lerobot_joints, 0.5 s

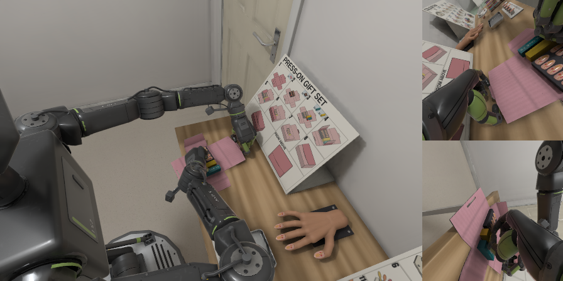R joints 89 18 -111 108 29 -34 24, 449 105 819, 57 12 -81, -7 99 10, 0, tips 17 41 104, 20 51 105, 7 45 63, -10 43 56, -22 42 51. L joints 73 17 -64 35 100 -80 -78, 611 127 798, 0 -1 -100, -1 100 -1, 30, tips 16 -16 107, 16 -78 108, 7 -43 75, -10 -40 67, -21 -39 59. Torso joints 330. Base. Camera 265 -346 1548, 27 58 -77, 90 -44 -2
{"right_j1.pos": 89.3, "right_j2.pos": 17.5, "right_j3.pos": -110.7, "right_j4.pos": 108.4, "right_j5.pos": 29.4, "right_j6.pos": -33.5, "right_j7.pos": 23.8, "right_grip.pos": 0, "right_thumb_x.pos": 17.0, "right_thumb_y.pos": 40.9, "right_thumb_z.pos": 103.7, "right_index_x.pos": 19.7, "right_index_y.pos": 51.2, "right_index_z.pos": 105.1, "right_middle_x.pos": 6.6, "right_middle_y.pos": 44.9, "right_middle_z.pos": 62.8, "right_ring_x.pos": -10.4, "right_ring_y.pos": 43.4, "right_ring_z.pos": 56.0, "right_little_x.pos": -21.8, "right_little_y.pos": 41.6, "right_little_z.pos": 51.1, "left_j1.pos": 73.4, "left_j2.pos": 16.7, "left_j3.pos": -63.9, "left_j4.pos": 35.3, "left_j5.pos": 100.4, "left_j6.pos": -79.6, "left_j7.pos": -78.3, "left_grip.pos": 31, "left_thumb_x.pos": 16.1, "left_thumb_y.pos": -16.0, "left_thumb_z.pos": 106.8, "left_index_x.pos": 15.9, "left_index_y.pos": -78.0, "left_index_z.pos": 107.6, "left_middle_x.pos": 6.6, "left_middle_y.pos": -43.2, "left_middle_z.pos": 74.6, "left_ring_x.pos": -10.1, "left_ring_y.pos": -40.2, "left_ring_z.pos": 66.5, "left_little_x.pos": -21.0, "left_little_y.pos": -39.3, "left_little_z.pos": 59.5, "t1.pos": 330.4, "forward.pos": 0.0, "left.pos": 0.0, "turn_left.pos": 0.0}

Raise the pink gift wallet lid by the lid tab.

{"right_j1.pos": 87.7, "right_j2.pos": 17.4, "right_j3.pos": -111.2, "right_j4.pos": 107.7, "right_j5.pos": 28.1, "right_j6.pos": -33.6, "right_j7.pos": 23.9, "right_grip.pos": 0, "right_thumb_x.pos": 21.2, "right_thumb_y.pos": 60.7, "right_thumb_z.pos": 90.2, "right_index_x.pos": 23.5, "right_index_y.pos": 32.9, "right_index_z.pos": 92.5, "right_middle_x.pos": 6.6, "right_middle_y.pos": 44.7, "right_middle_z.pos": 62.5, "right_ring_x.pos": -10.6, "right_ring_y.pos": 43.7, "right_ring_z.pos": 55.9, "right_little_x.pos": -21.4, "right_little_y.pos": 41.6, "right_little_z.pos": 51.1, "left_j1.pos": 72.3, "left_j2.pos": 19.3, "left_j3.pos": -63.8, "left_j4.pos": 41.1, "left_j5.pos": 100.0, "left_j6.pos": -79.0, "left_j7.pos": -75.2, "left_grip.pos": 31, "left_thumb_x.pos": 15.8, "left_thumb_y.pos": -15.4, "left_thumb_z.pos": 106.9, "left_index_x.pos": 16.1, "left_index_y.pos": -78.6, "left_index_z.pos": 107.5, "left_middle_x.pos": 6.6, "left_middle_y.pos": -43.2, "left_middle_z.pos": 74.7, "left_ring_x.pos": -10.2, "left_ring_y.pos": -40.3, "left_ring_z.pos": 66.0, "left_little_x.pos": -20.9, "left_little_y.pos": -38.8, "left_little_z.pos": 59.4, "t1.pos": 330.0, "forward.pos": 0.2, "left.pos": 0.1, "turn_left.pos": 0.0}
